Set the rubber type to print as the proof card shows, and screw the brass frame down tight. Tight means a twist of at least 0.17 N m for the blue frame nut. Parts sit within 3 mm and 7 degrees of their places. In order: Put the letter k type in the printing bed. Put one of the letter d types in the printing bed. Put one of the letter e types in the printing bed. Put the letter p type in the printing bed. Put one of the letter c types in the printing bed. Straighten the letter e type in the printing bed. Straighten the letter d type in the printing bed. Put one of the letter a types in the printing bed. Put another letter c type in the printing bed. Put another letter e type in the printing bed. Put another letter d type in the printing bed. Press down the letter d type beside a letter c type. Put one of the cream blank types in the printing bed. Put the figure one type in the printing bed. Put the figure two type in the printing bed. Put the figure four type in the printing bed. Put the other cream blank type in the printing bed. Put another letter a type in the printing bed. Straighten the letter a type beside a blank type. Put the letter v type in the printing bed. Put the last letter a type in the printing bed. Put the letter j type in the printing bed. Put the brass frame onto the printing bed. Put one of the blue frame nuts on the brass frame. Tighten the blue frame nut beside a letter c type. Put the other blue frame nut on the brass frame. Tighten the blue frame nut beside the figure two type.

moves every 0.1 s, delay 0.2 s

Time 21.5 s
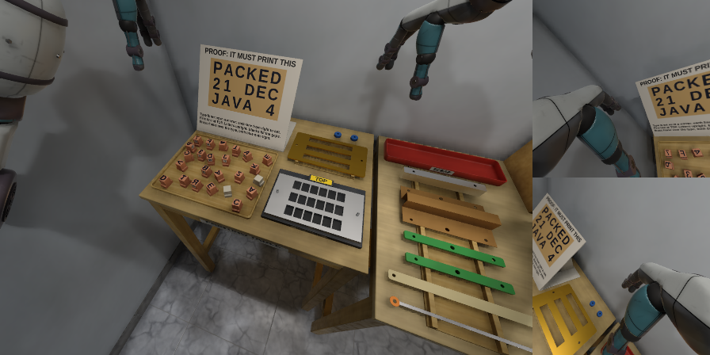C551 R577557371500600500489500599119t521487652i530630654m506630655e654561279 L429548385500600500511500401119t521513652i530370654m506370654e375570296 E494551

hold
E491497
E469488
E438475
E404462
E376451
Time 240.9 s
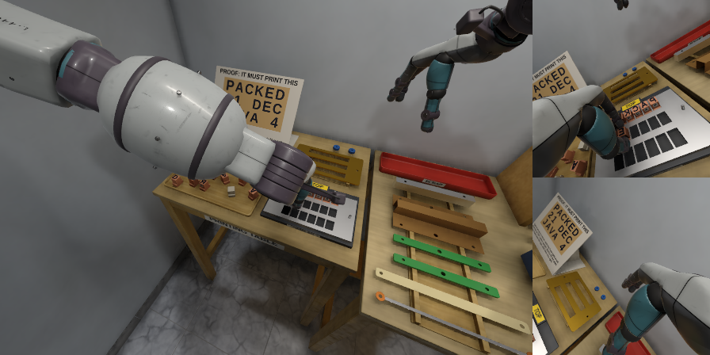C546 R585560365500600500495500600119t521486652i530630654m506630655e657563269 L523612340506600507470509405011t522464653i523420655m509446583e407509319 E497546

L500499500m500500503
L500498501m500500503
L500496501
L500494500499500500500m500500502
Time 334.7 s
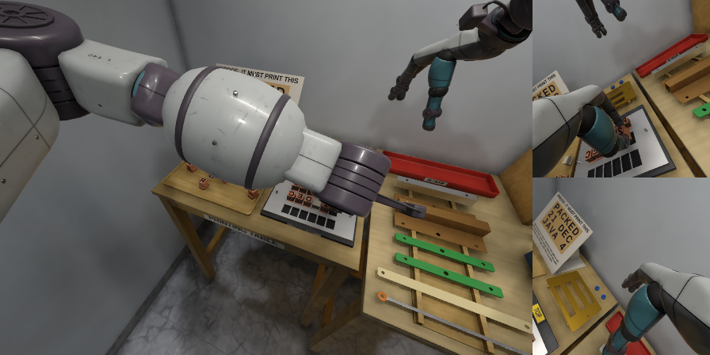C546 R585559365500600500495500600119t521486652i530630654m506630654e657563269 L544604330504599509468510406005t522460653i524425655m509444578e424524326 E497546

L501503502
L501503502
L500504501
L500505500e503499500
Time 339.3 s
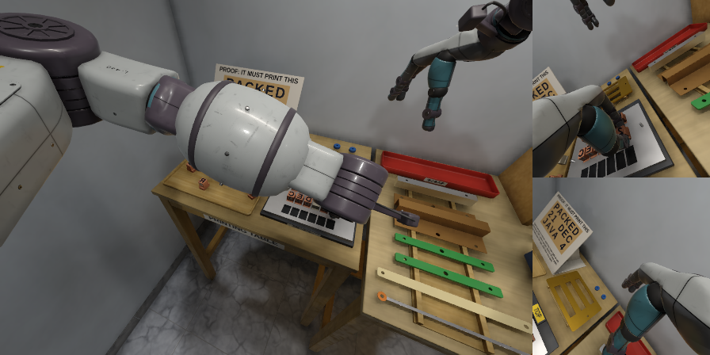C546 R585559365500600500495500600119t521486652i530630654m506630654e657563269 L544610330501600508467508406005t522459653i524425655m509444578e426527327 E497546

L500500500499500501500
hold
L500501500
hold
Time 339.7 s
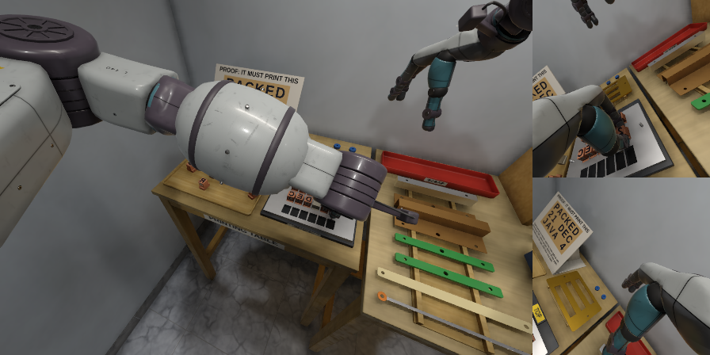C546 R585559365500600500495500600119t521486652i530630654m506630654e657563269 L545611330500600507467506406005t522459653i524425655m509444578e426527327 E497546

hold
Lt501490497i502512496
Lt500496499i500504499
Lt500501500i500499500
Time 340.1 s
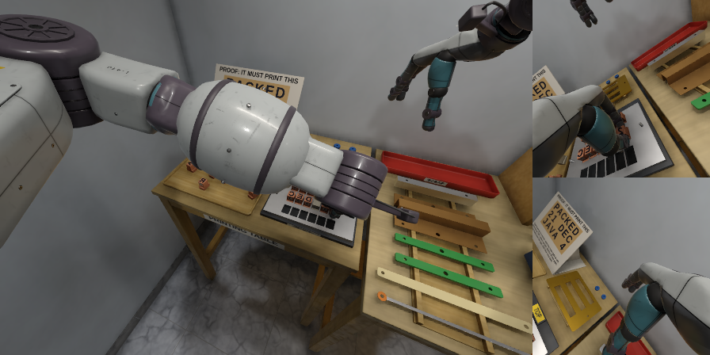C546 R585559365500600500495500600119t521486652i530630654m506630654e657563269 L545611330500600506467506406005t522459653i524425655m509444578e426527327 E497546

hold
Lt500501500
Lt500501500i500500499
Lt500503500i499498500
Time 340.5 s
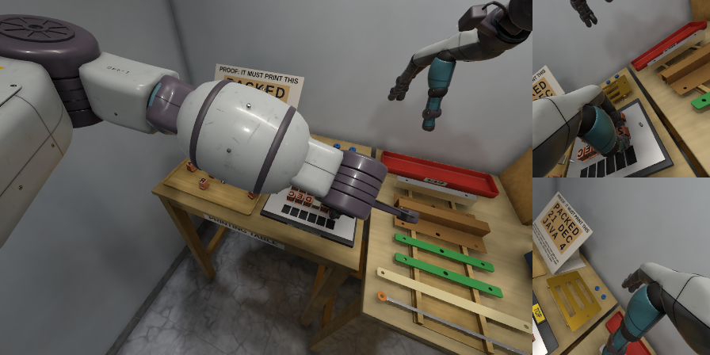C546 R585559365500600500495500600119t521486652i530630654m506630654e657563269 L545611330500600506467506406007t522461653i524423655m509444578e426527327 E497546

Lt500504500i499497500
Lt501502500i500497500m500500501
Lt500501500m500500502
Lt500499500m500502508
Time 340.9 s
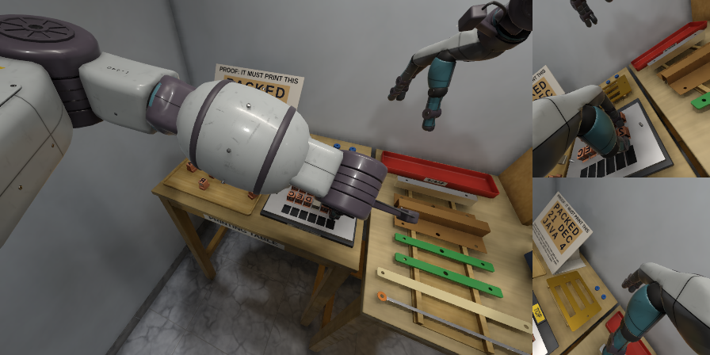C546 R585559365500600500495500600119t521486652i530630654m506630654e657563269 L545611330500600506467506406011t522464653i523421655m509444578e426527327 E497546

Lm500502509
Li500501500m500502506
Lm500500503
Lm500500503
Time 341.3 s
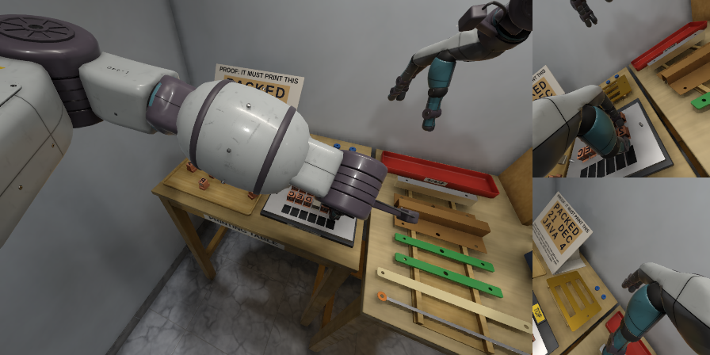C546 R585559365500600500495500600119t521486652i530630654m506630654e657563269 L545611330500600506467506406011t522464653i524419655m509447585e426527327 E497546

hold
L500499500m500500503
L500497500i499500500m500499502
L500495500t499500500m500499502
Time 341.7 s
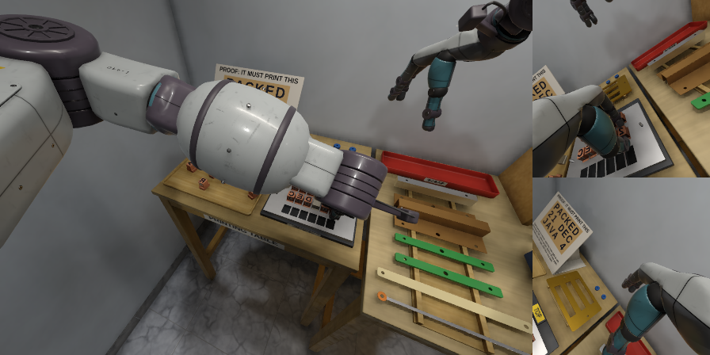C546 R585559365500600500495500600119t521486652i530630654m506630654e657563269 L545611330500600506467506406010t522464653i524420655m509447590e426527327 E497546

L500494500
L500493500499500500500m500499501
L500492501497500500500
L497488503497501500500
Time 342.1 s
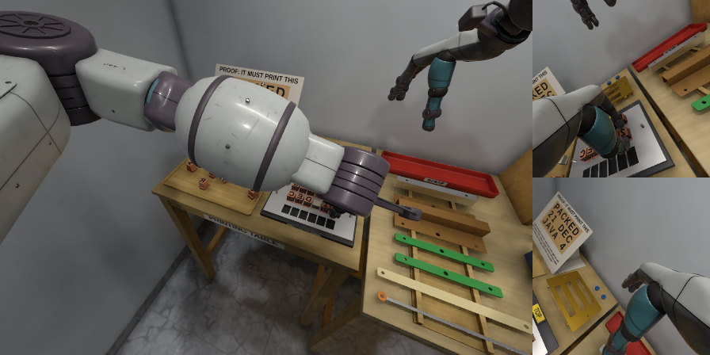C546 R585559365500600500495500600119t521486652i530630654m506630654e657563269 L545609330500600506467506406011t521464653i523420655m509446592e426527327 E497546

L494485505497503500500e486488496
L489486509497506500500
L484490513498509500500
L477495520499512500500
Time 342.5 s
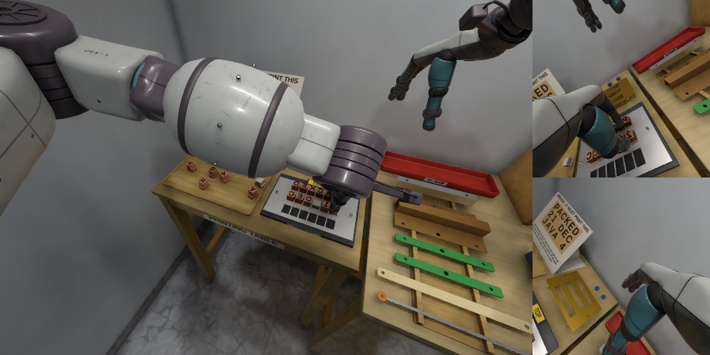C546 R585559365500600500495500600119t521486652i530630654m506630654e657563269 L543603331500600502464502407011t521464653i523420655m509445593e423523326 E497546

L472498525499514500500e456497486
Re500499499 L467499529499517500500
L465498531499519499500
L464498532500519499500
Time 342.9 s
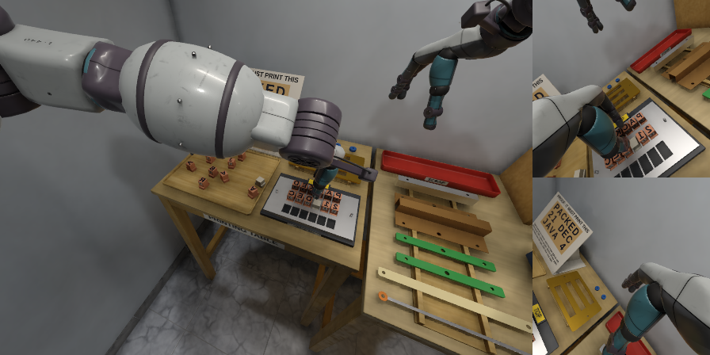C546 R585558364500600500495500600119t521486652i530630654m506630654e657563269 L533600340499600500448500415011t521464653i523420655m509445593e408520321 E497546

L463502530500519499500
L463501531500519499500
L463501532499519500500
L463501532499519500500
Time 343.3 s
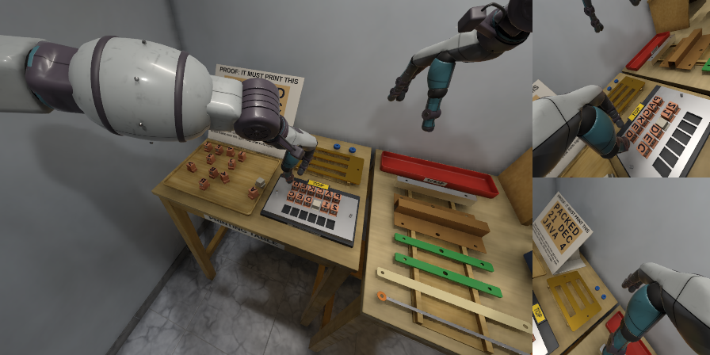C546 R585559365500600500495500600119t521486652i530630654m506630654e657563269 L518601353500600501426500433011t521464653i523420655m509445593e390521313 E497546

L464501531500519499500
L463501531500519500500
L462501531500520500500e488521494
L463500532500520500500
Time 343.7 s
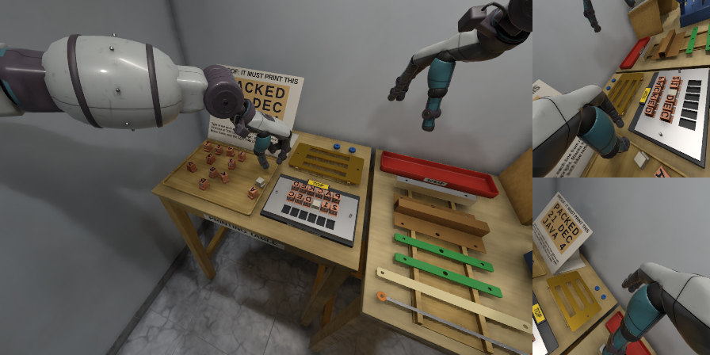C546 R585559365500600500495500600119t521486652i530630654m506630654e657563269 L502602367500600501410501456011t521464653i523420655m509445593e379523307 E497546

L465500532500520500500
L466500532499520501500
L465500531499519501500
L467501529500518501500e513512509
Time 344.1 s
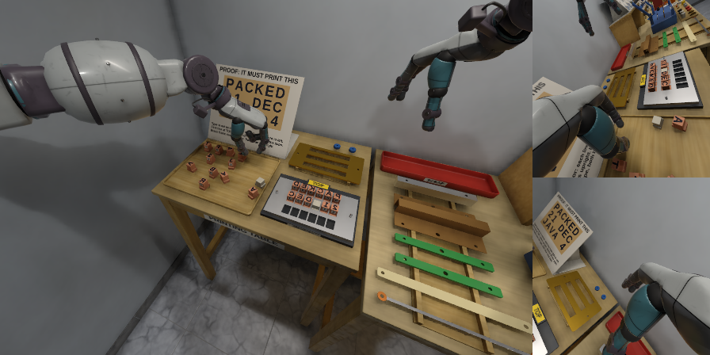C546 R585559365500600500495500600119t521486652i530630654m506630654e657563269 L487601380501600501401501484011t521464653i523420655m509445593e376533305 E497546

L470504526500517501500
L475507521500514501500
L481512516500511501500
L487511511500508502500
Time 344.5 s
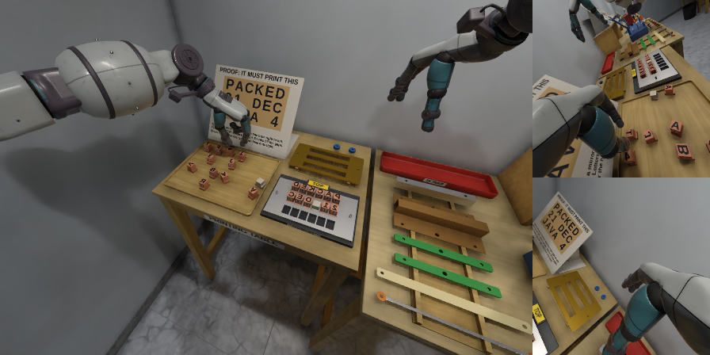C546 R585560365500600500495500600119t521486652i530630654m506630654e657564269 L473603392502600500400502510011t521464653i523420655m509445593e380540309 E497546

L492509507500505502500
L496506504
L499504501e501498501
hold
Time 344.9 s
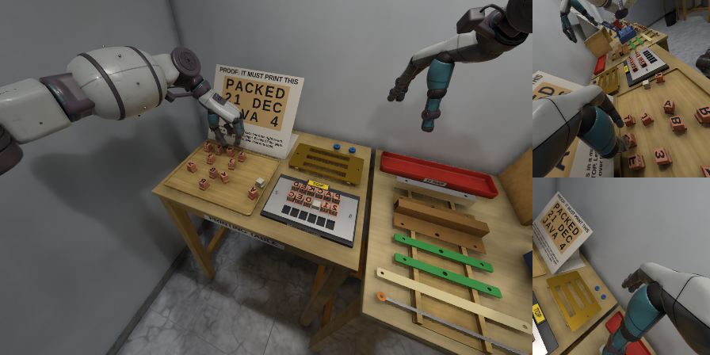C546 R585560365500600500495500600119t521486652i530630654m506630654e657564269 L468607396501600500402501520011t521464653i523420655m509445593e385544311 E497546

hold
L500500500
hold
hold
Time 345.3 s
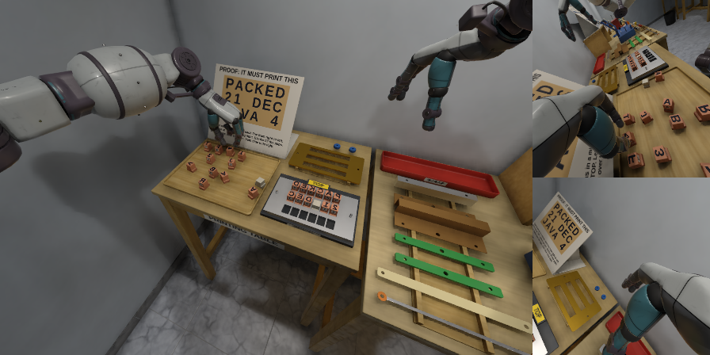C546 R585559365500600500495500600119t521486652i530630654m506630654e657563269 L468607396500600500402500520011t521464653i523420655m509445593e385543312 E497546

hold
L500502500
L501503500
L501505500
L501506500
L500508499
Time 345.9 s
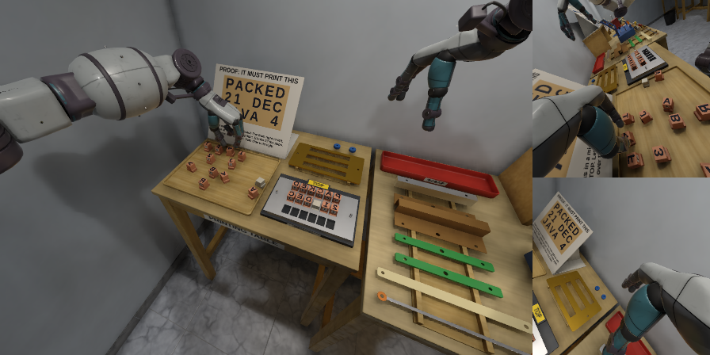C546 R585559365500600500495500600119t521486652i530630654m506630654e657563269 L468608396500600500402500520011t521464653i523420655m509445593e385543312 E497546

L500508499
L499507500
L499506500
L500506500
